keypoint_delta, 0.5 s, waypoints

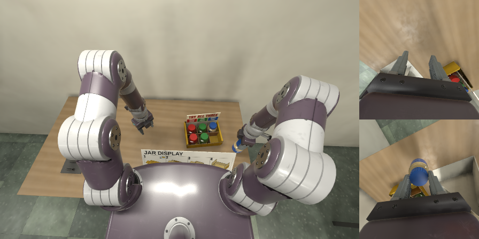R 321 743 292, 0 100 -1, -24 -1 -97, 45. L -182 736 376, 0 100 1, 72 0 70, 55. Base. Camera 909, 0 86 51, 100 0 0

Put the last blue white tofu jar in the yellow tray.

R450501573485500498515501506 L500500500500500500500500500 B500500500
